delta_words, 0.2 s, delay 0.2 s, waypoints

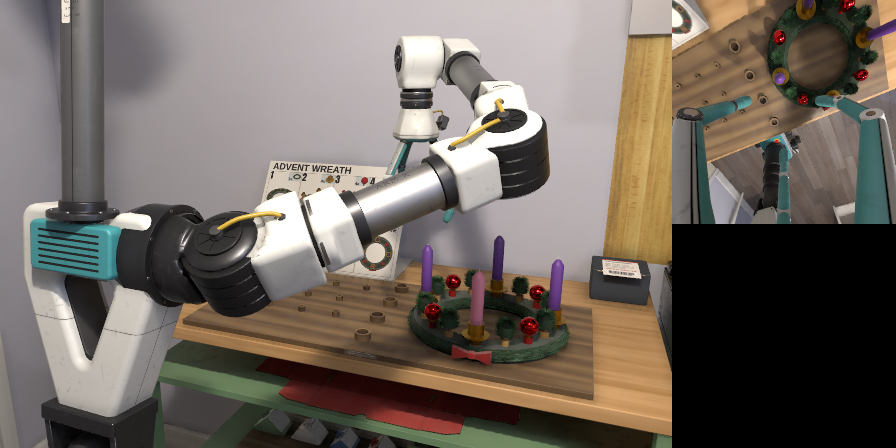R 149 273 1103, 1 100 0, 23 0 -97, 109, tips 0 -62 200, 52 30 200, -53 30 200. Base. Camera 1371, 0 25 97, 100 1 0

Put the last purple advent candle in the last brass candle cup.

R left 5 near 8 tipaway 0 open 1t500500500i500500500m500500500 B500500500
